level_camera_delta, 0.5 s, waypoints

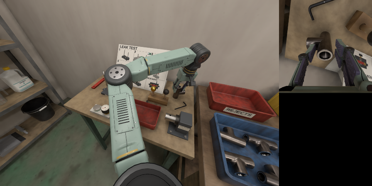R 256 394 495, -2 97 23, -100 0 -8, 48. Base. Head 11 41. Camera 485, 0 66 75, 100 0 0

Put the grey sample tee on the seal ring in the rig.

R500501502496500499502 B500500500
